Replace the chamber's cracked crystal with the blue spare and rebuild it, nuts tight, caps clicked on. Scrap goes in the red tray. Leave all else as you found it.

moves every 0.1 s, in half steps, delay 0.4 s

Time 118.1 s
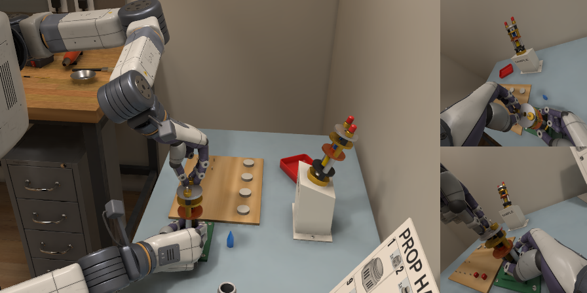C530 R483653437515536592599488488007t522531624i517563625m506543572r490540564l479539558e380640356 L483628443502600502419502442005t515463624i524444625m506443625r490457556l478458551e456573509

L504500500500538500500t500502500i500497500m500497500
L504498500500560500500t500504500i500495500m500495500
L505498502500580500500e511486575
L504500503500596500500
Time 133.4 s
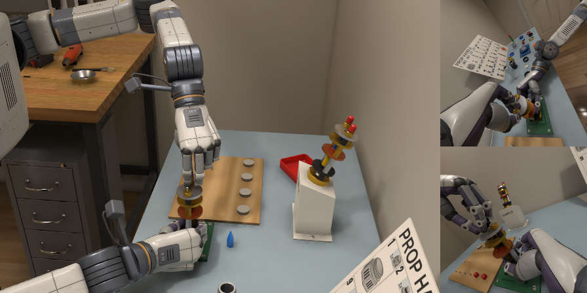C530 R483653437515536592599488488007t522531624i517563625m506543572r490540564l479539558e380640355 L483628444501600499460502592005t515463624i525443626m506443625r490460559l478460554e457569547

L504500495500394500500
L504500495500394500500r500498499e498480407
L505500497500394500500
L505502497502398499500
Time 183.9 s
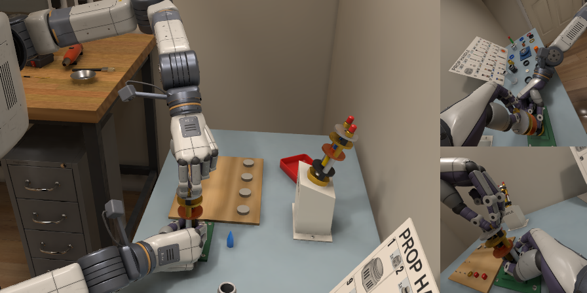C530 R483653437515536592599488488007t522531624i517563625m506543572r490540564l479539558e380639355 L482628434502600499461502592005t515463624i524443626m506443625r490459557l479460552e457566537

L504504495502396499500t502487496i498506498
L504504495500394500500r500499499
L506502495500392500500e491522408
L506502495500396500500e497568410
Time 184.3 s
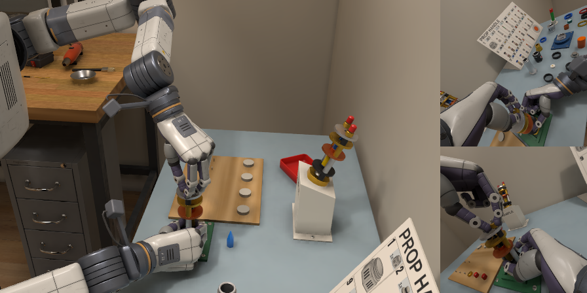C530 R483653437515536592599488488007t522531624i517563625m506543572r490540564l479539558e380639355 L482628434501600499421502561005t515463624i524443625m506443625r490458556l478459551e458566534

L505504497501406502500e495576420
L505504497501424502500
L504504498501442502500
L504504498501456502500e484500456
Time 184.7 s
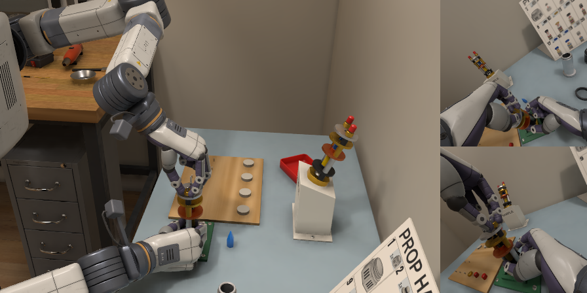C530 R483653437515536592599488488007t522531624i517563625m506543572r490540564l479539558e380639355 L482628434503600500401503485005t514463625i524443625m506443626r490457555l478458551e456570513

L504504500501476502500
Lt504486495m500506497
hold
hold
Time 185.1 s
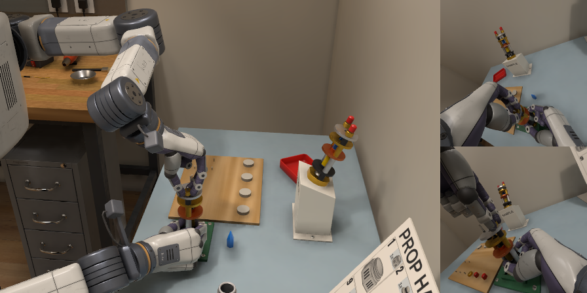C530 R483653437515536592599488488007t522531624i517563625m506543572r490540564l479539558e380639355 L482628434502600501417502445005t514463624i524443625m506443626r490457555l478458551e454576502

L506504499499502503500t502490497i499504498m500504498
L506504499499506503500t500497500i500501500m500501500
L506502499500520500500t499501500i500499500m500499500
L504500498500538500500t500503500i500497500m500496500
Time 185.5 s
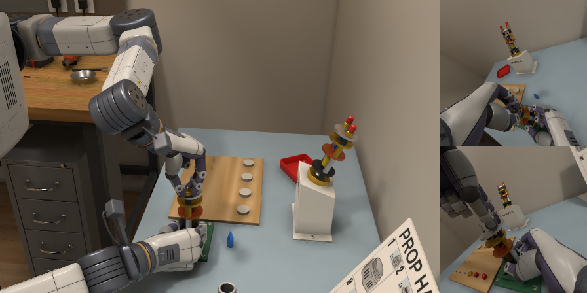C530 R483653437515536592599488488007t522531624i517563625m506543572r490540564l479539558e380639355 L482628434502600502419503442005t515463624i524443625m506443625r490457555l478458551e453575500

L504500500500562500500t500504500i500495500m500495500e516484554
L504500500501580502500i500496500e522500574
L505500502501596502500i500498500
L503502501499604503500r500501504l500501503
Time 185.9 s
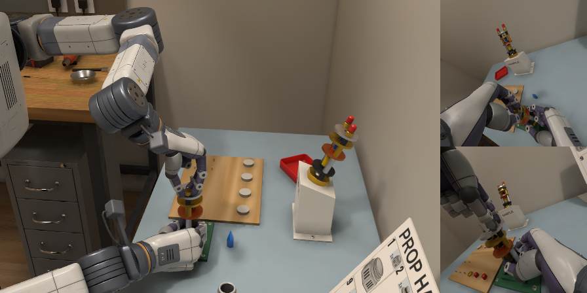C530 R483653437515536592599488488007t522531624i517563625m506543572r490540564l479539558e380639355 L482628434502600501412502453009t515465625i524441625m506442625r490457555l478458551e455575504

L505502502498610501500
L505502502498612501500t500501499r500502507l501502506
L505504502498608501500r500501504l501501503
L504502500498600501500e501526560
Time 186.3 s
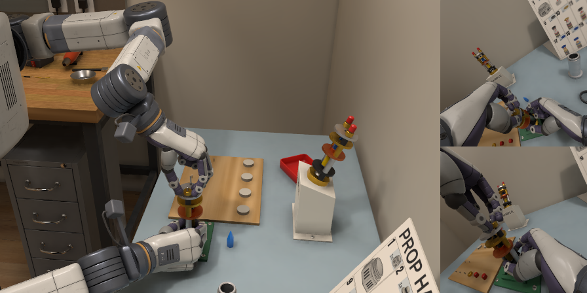C530 R483653437515536592599488488007t522531624i517563625m506543572r490540564l479539558e380639355 L482627434502600501400502504015t515468625i524438625m506438626r490457556l478458551e458575515

L506504499498596501500r500500502l500500502
L506502499498592501500
L507504501501590502500r500500502
L506502499501592502500r500500502l500500502
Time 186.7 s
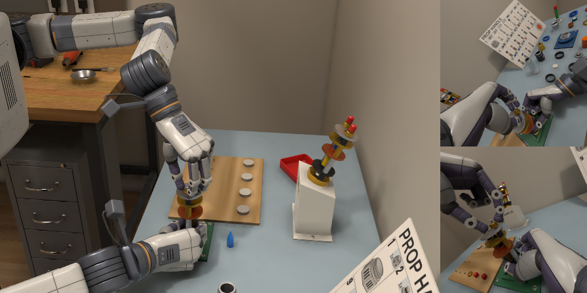C530 R483653437515536592599488488007t522531624i517563625m506543572r490540564l479539558e380639355 L482628434502600499436501576016t515469624i524438625m506438626r490459562l479460556e460581536

L505504497500594500500
L505504497498600501500r500500502
L506504499500604500500e496508412
L505504497500604500500e490486397
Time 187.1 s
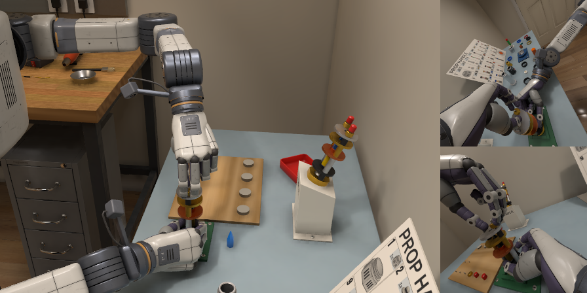C530 R483653437515536592599488488007t522531624i517563625m506543572r490540564l479539558e380639355 L482627434500600499493501600016t515469624i524438625m506438626r490459564l478460558e460588537

L505504497500596500500t500498500i500503500m500504499e486462388
L505506497500578500500t500496500i500505500m500506499
L508504498500558500500m500505500
L504508500500536500500t500496500i500505500m500504500
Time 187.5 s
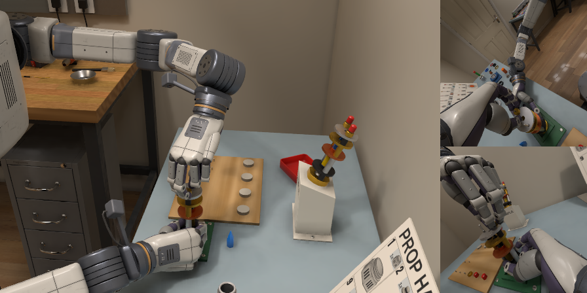C530 R483653437515536592599488488007t522531624i517563625m506543572r490540564l479539558e380639355 L483628434499600499559502581016t515469624i524438625m506438626r490459566l478460559e459590521

Lt500501500i500505500m500499500
L507504501502492499500t500498499i499501499m500501499
L507504501502474499500t501493498i499502499m500503499r500500498l501500499e515502542
L505504502500454500500t501489497i498503498m499505498r500500497l501500497
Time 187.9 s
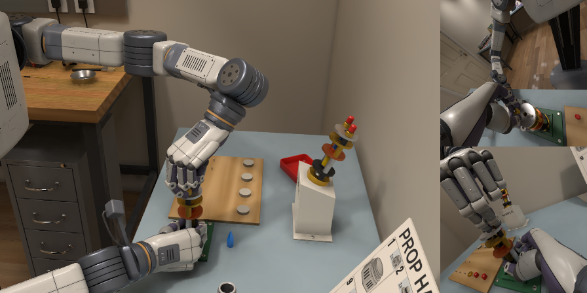C530 R483653437515536592599488488007t522531624i517563625m506543572r490540564l479539558e380639355 L482628434498600498587502549008t515466624i524442626m506443625r490459566l478460559e455587504

L504504500500438500500t501489497i499506498m499506498e523502594
L504504500500418500500r500500497
L504504500500406500500i499506498r500500497l500500498
L503502501498400501500l500500498e507476602
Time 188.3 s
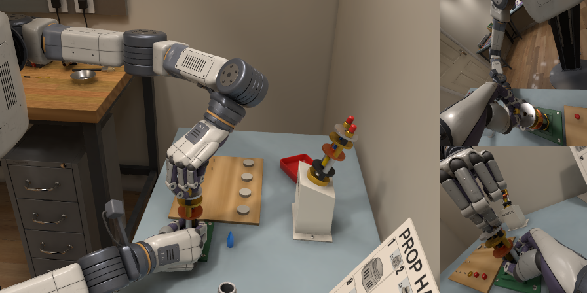C530 R483653437515536592599488488007t522531624i517563625m506543572r490540564l479539558e380639355 L483628434499600499579501561006t515464624i524443625m506443625r490459565l479460558e457587510

L502502499498398501500r500500497l500499498e500448583
L502502499498404501500e492420556
L504504498498414501500r500500497l500499498
L504504498498418501500
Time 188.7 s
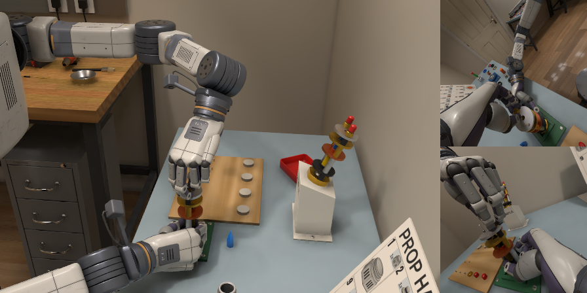C530 R483653437515536592599488488007t522531624i517563625m506543572r490540564l479539558e380639355 L483628434500600499530500595005t515464624i524443625m506444625r490460561l479460555e460585530

L504504498498420501500
L504504498500422500500r499499498l500499498e493464481
L504504498501418502500e503508476
L504504498499406503500t501492497
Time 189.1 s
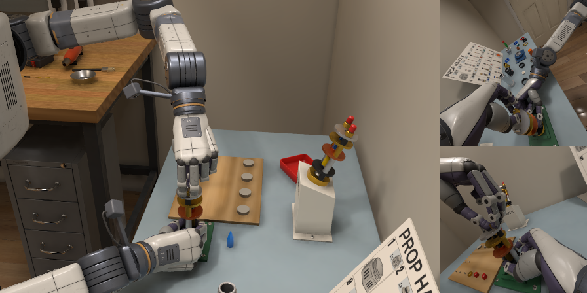C530 R483653437515536592599488488007t522531624i517563625m506543572r490540564l479539558e380639355 L482628434501600499470501595005t515464624i524443625m506444625r491460558l479459553e458570538

L503504496500398500500t501491497r500498499
L504504495500394500500
L504502495500394500500
L504502495500394500500e495542406
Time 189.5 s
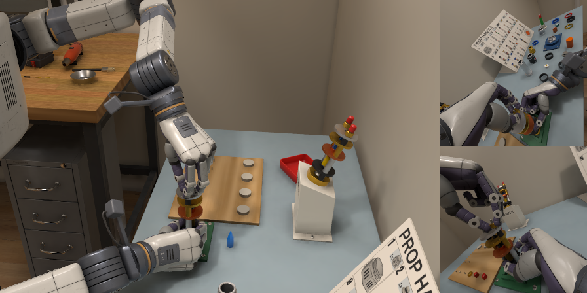C530 R483653437515536592599488488007t522531624i517563625m506543572r490540564l479539558e380639355 L482628434501600499423501564005t515464624i524443625m506444625r490459556l478458551e458566533

L504504495500400500500e498572411
L505504497501410502500
L504504498501428502500
L504504498501446502500
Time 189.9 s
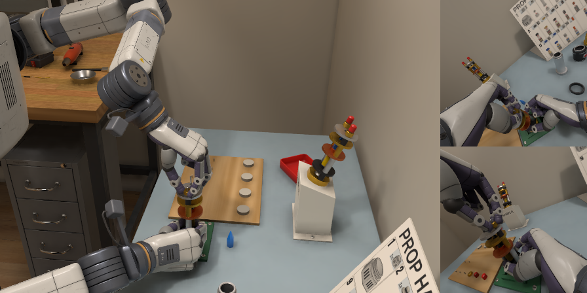C530 R483653437515536592599488488007t522531624i517563625m506543572r490540564l479539558e380639355 L482628434503600500400503498005t515464624i524444625m506444625r490457556l478458551e456566516

L504504498501464502500
hold
hold
hold
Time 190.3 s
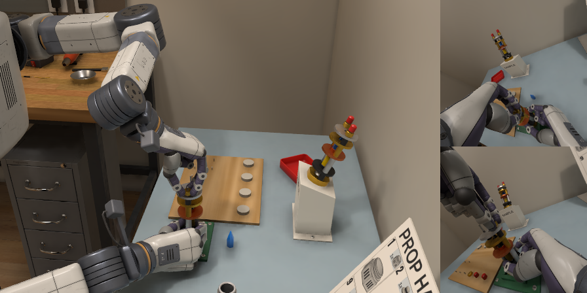C530 R483653437515536592599488488007t522531624i517563625m506543572r490540564l479539558e380639355 L482628434502600501414502448005t514464624i524444625m506444625r490457556l478458551e454575503

Lt501494499i499503499m500503499
L504502498498506501500t500499500i500501500m500501500
L504500498498520501500t500502500i500498500m500498500
L504500498500538500500t500504500i500497500m500497500
L504500500500560500500e516482557
L503500501501578502500t500501500e521498572
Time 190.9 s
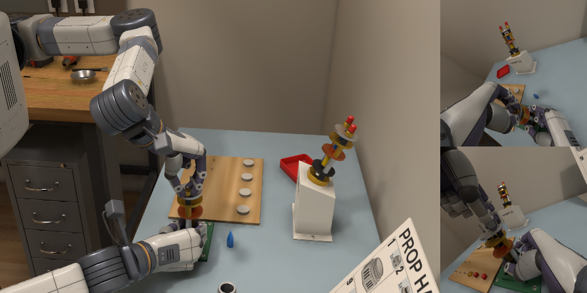C530 R483653437515536592599488488007t522531624i517563625m506543572r490540564l479539558e380639355 L482628434502600502418502442006t514464624i524444625m506444625r490457556l478458551e453575501

L504500503501596502500m500499500e525516593
L505502502501608502500
L505502502498612501500
L505502502498612501500i500498500m500498500r500501502l500501501e509518597
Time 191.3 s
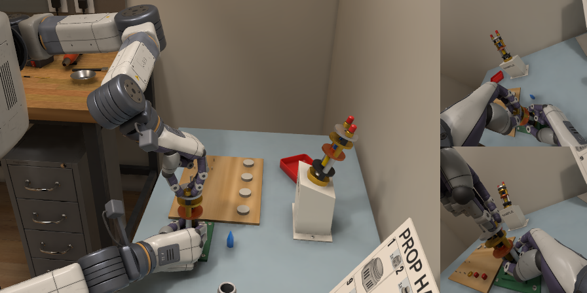C530 R483653437515536592599488488007t522531624i517563625m506543572r490540564l479539558e380639355 L482628434502600501405502469012t514468624i524441625m506440625r490457556l478458551e456573511

L504502500498608501500t500501500r500503503l500500503
L507502501498602501500r500502506l500501504
L507504501499596503500t501501500i500499500m501499500r500501504l500501502
L507504501499592503500r500500503l501502505
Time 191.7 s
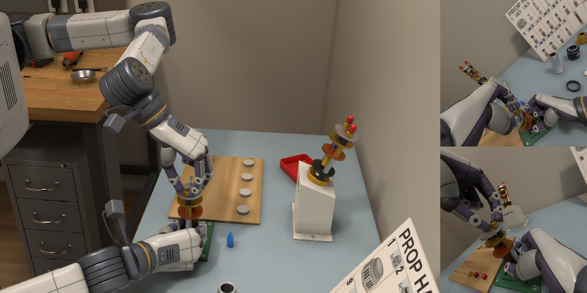C530 R483653437515536592599488488007t522531624i517563625m506543572r490540564l479539558e380639355 L482627434502600500409502541012t514467624i524440625m506440625r490457556l478458551e460578530

L506504499500592500500r500500502
L508504498500594500500r500500502
L507502496500594500500r500500502l500500502
L505504497500602500500r500500502e499524431
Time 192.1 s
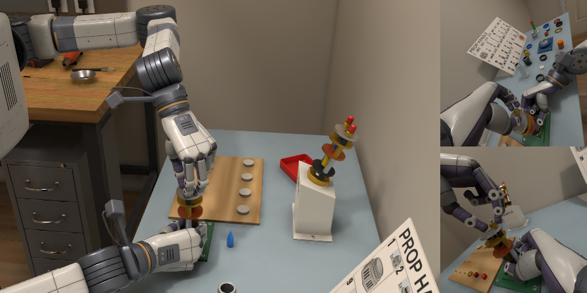C530 R483653437515536592599488488007t522531624i517563625m506543572r490540564l479539558e380639355 L482627434501600499456501590015t515468624i524438625m506438625r490460561l478459555e460584539

L505504497500606500500r500500502e496502408
L505504497500606500500r500500502e489486394
Re499504503 L504506498500596500500t500497501i500505500m500505500e483468387
L504506498500576500500
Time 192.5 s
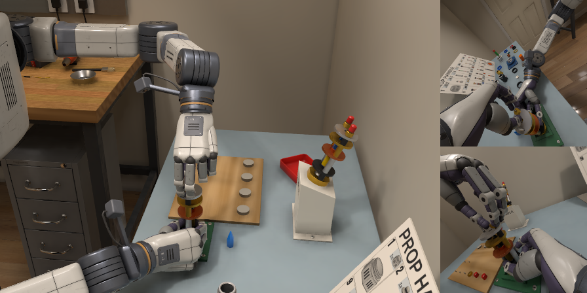C530 R483653437515536592599488488007t522531624i517563625m506543572r490540564l479539558e380639355 L483627434500600499518501598015t515468624i524438625m507438625r490460564l478461559e460591530

L506506499500556500500t500496500i500505500m500506500
L506506499500532500500t500494500i500505500m500506500
Lt500499500i500505500m500501500
L507504501502490499500t500496499i499502499m500502499
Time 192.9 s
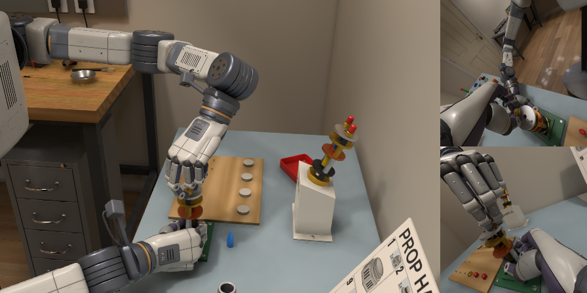C530 R483653437515536592599488489007t522531624i517563625m506543572r490540564l479539558e380639355 L482628434499600499577502564012t515467624i524440625m507440626r490460566l478461559e457587510

L505504502502472499500t500491497i498503498m499504497r500500498l501500499e516500546
L505504502500452500500t501486495i498505497m499506496r500500497l501500497
L504504500500436500500
L504504500498418501500i499507498m500506497r500500497e520500606
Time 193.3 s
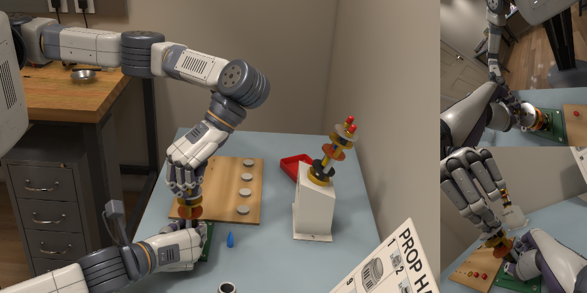C530 R483653437515536592599488488007t522531624i517563625m506543572r490540564l479539558e380639355 L482628434499600498588502548007t516466625i525444626m507443626r490460566l478461559e456587504

L504504500498404501500r500500497l501500498
L503502501498398501500t500493498i499505499m500504499l501500498
L502502499498400501500t501491497i498506498m500505498r500500497l500500498e499446577
L504502498498406501500t501489496m500506497l500500498e492420551
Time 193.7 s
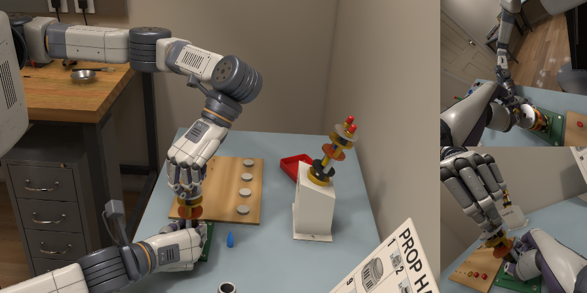C530 R483653437515536592599488488007t522531624i517563625m506543572r490540564l479539558e380639355 L483628434500600499566501576005t515464624i524443625m506444625r490460563l479461557e460587521

L504504498498414501500i498506497r500499497l500500498
L504504498498420501500l500499498
L504504498499420503500t501490497m499505498r500499498l500499498
L504502498501422502500t501488497m499506498e494470480
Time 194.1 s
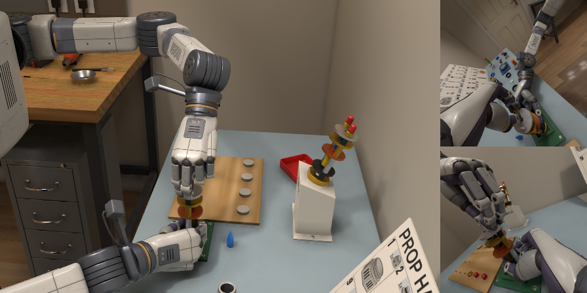C530 R483653437515536592599488488007t522531624i517563625m506543572r490540564l479539558e380639355 L482628434501600499503501600005t515464624i524444626m506443625r490460560l479461554e460577537

L503502496501416502500t501488496r499499499l500499499e503508471
L504502498500406500500
L503502496500398500500t502489496r499499499l500499499
L504500495500394500500
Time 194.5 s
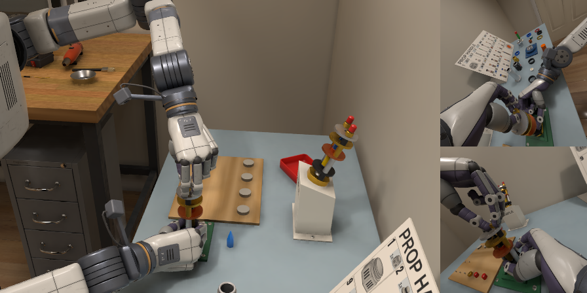C530 R483653437515536592599488488007t522531624i517563625m506543572r490540564l479539558e380639355 L482628434501600499450502587005t515464624i524444625m506443625r490459557l479460552e457564536

L504500495500394500500
L504500495500394500500e494542404
L504500495500400500500e496568412
L505500497500412500500
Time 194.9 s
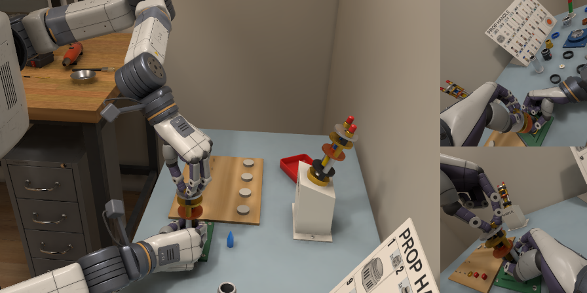C530 R483653437515536592599488488007t522531624i517563625m506543572r490540564l479539558e380639355 L482628434502600500408502540005t515464624i524443625m506443625r490458556l478459551e457564524

L504498498500430500500
L503498496501446502500
L504500498499466503500
hold
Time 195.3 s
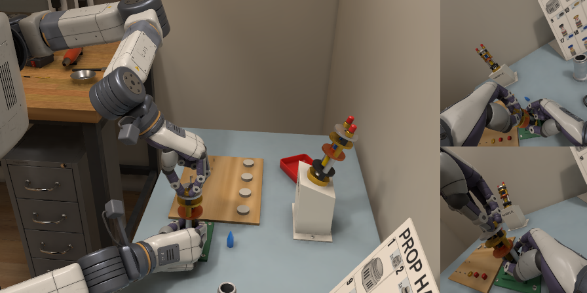C530 R483653437515536592599488488007t522531624i517563625m506543572r490540564l479539558e380639355 L482628434502600500404502472005t515464624i524444625m506443625r490458556l478458551e455573508

L504498498500496500500
hold
hold
L504502498
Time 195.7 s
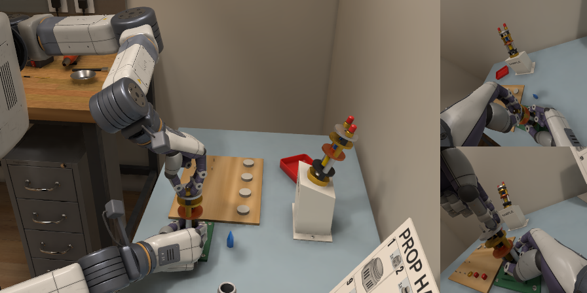C530 R483653437515536592599488488007t522531624i517563625m506543572r490540564l479539558e380639355 L482628434501600501419502442005t515464624i524444625m506443626r490458556l478458551e453575501

hold
hold
hold
L504502498
hold
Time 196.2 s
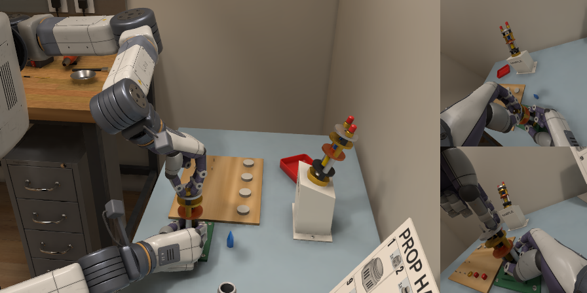C530 R483653437515536592599488488007t522531624i517563625m506543572r490540564l479539558e380639355 L482628434502600501419502442005t515464624i524444625m506443626r490458556l478458551e453575500

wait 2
Lr500499500
L504500498500502500500t501495498i499503499m500503498
L504498498500506500500t500501500i500499500m500499500r500501500
L504500500501520502500t500502500i500498500m500498500r500501500
L503502501501538502500t500504500i500496500m500496500
L504502503500560500500
L503502501498580501500t500502500
L505502502499596503500m500498500r500500501l500500501e525516593
L505502502501606502500i500499500r500500503l500501503
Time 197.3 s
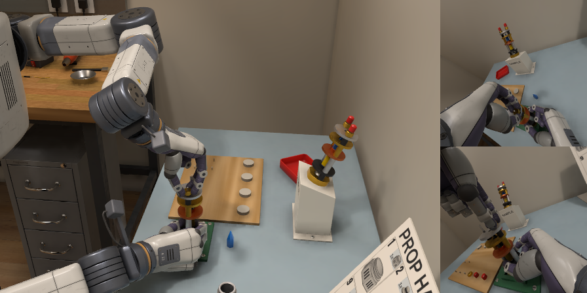C530 R483653437515536592599488488007t522531624i517563625m506543572r490540564l479539558e380639355 L482628434502600501414502449009t515466624i524442625m506441626r490458556l478458551e454574504

L505504502500610500500r500501503l501503504
L505502502498610501500i500499500r500501507l501502505
L505504502498608501500l500501503e504526583
L505504502498604501500l500500502
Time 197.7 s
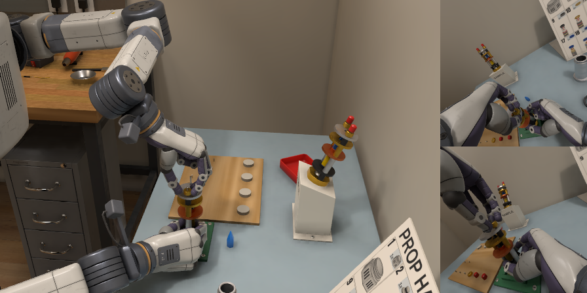C530 R483653437515536592599488488007t522531624i517563625m506543572r490540564l479539558e380639355 L482627434501600500400501504015t515468624i524439625m506438626r490458557l478458551e459576521

L506504499498600501500r500500502l500500502
L506502499499594503500r500500502l501501502
L508502498501592502500l501500502
L506504499500592500500l501500502
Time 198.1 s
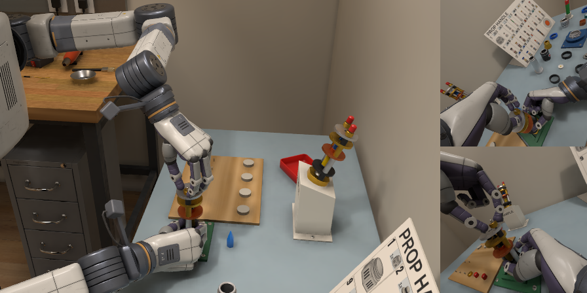C530 R483653437515536592599488488007t522531624i517563625m506543572r490540564l479539558e380639355 L482627434502600499430502571015t515468624i524438625m506437626r490460563l478461556e460581537

L506504499500594500500
L506504499500600500500e500522433
L505504497501608502500
L504506495498604501500e491484395
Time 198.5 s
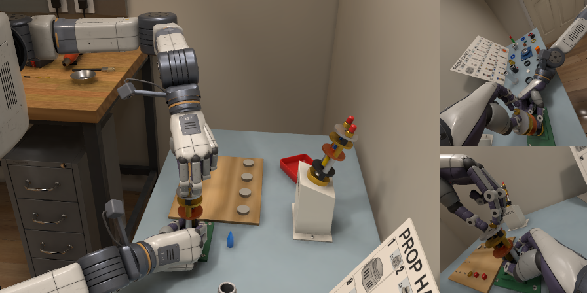C530 R483653437515536592599488488007t522531624i517563625m506543572r490540564l479539558e380639355 L482627434501600499487501599015t515468624i524438625m506437626r490460566l479461558e460588537

L504506495498594501500t500496500i500504500m500505499e485466391
L506504499500576500500
L506504499502556499500i500504500m500505500
L506506499502532499500i500505500m500504500
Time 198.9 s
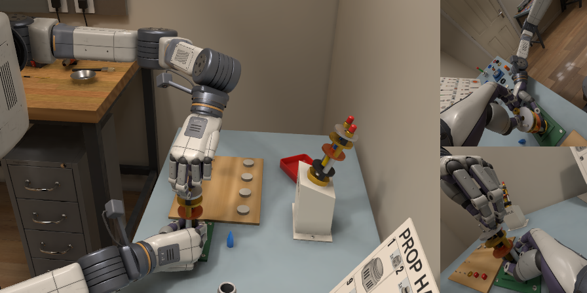C530 R483653437515536592599488488007t522531624i517563625m506543572r490540564l479539558e380639355 L482627434499600499553502585015t515468624i524438625m506437626r490460566l479461559e459591520

Lt500501500m500499500
L504506500500490500500t500498499i499501499m500501499
L505506502500472500500t501492498i499502499m500502499r500500499l500500499e516502550
L505504502500452500500t501488496i499503498m500505498r500500497l501500497
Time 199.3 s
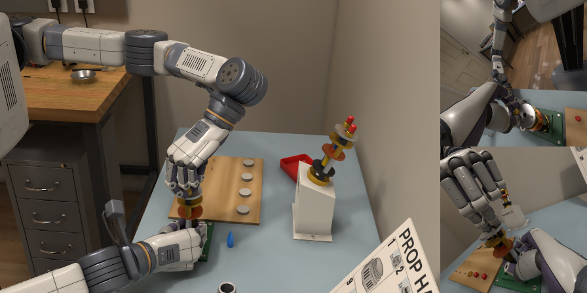C530 R483653437515536592599488488007t522531624i517563625m506543572r490540564l479539558e380639355 L483628434498600499587502550009t515466624i524442625m506442625r490460566l479461559e455586504

L505504502500436500500t501492498m500504499
L504504500500418500500t501492498m500505498r500500497e519502607
L503504501498404501500t501491497i499505498r500500497l501500497
L503504501498400501500t501490496m500506497e507472597
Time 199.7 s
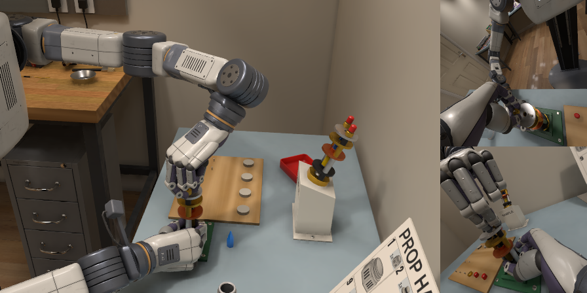C530 R483653437515536592599488488007t522531624i517563625m506543572r490540564l479539558e380639355 L483628434499600499581502558007t515464624i524443625m506442625r490460565l479461559e458587511

L502502499498400501500r500500497e499444577
L504502498498406501500t501490497r500500497l500500498e492420551
L502502499498412501500
L504502498500418500500
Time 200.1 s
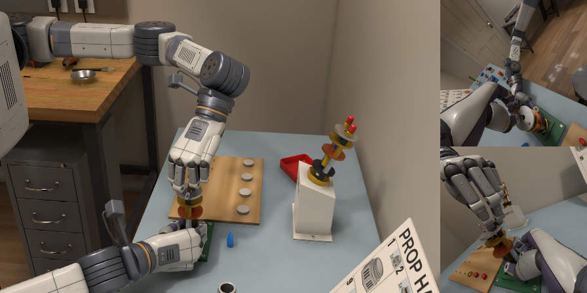C530 R483653437515536592599488488007t522531624i517563625m506543572r490540564l479539558e380639355 L482628434500600499536501593006t515463624i524443625m506443625r490460562l479461555e460585531

L504504498500420500500m499505498r500499498l500499499e486432487
L503504496500422500500e494472480
L501504497498416501500e503510476
L504502498499404503500
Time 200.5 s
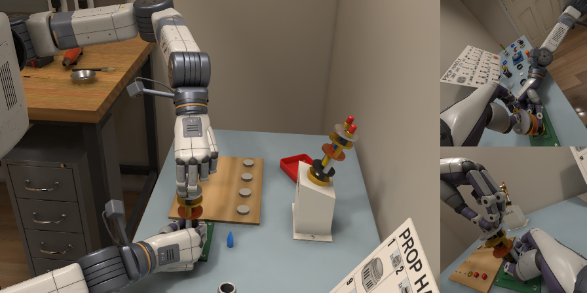C530 R483653437515536592599488488007t522531624i517563625m506543572r490540564l479539558e380639355 L482628434501600498475502597005t515464624i524443625m507443625r490460559l479461553e458569538

L505502497498396501500r499499499l500499499
L504500495500394500500
L504500495500396500500
L504500495500396500500i498506498r500498499l500499499e494540404
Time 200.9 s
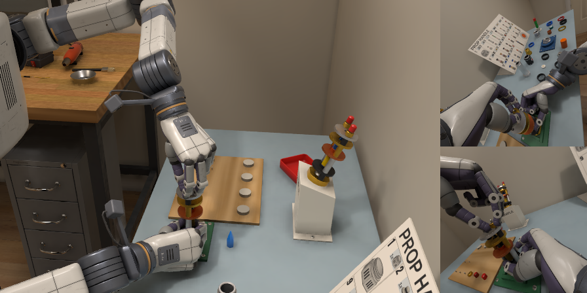C530 R483653437515536592599488488007t522531624i517563625m506543572r490540564l479539558e380639355 L482628434502600499433502575005t515463624i524443625m506443625r490459557l479460552e458566535

L504500495501402502500e496566412
L504504498502412504500
L504502498501430502500
L504502498501448502500
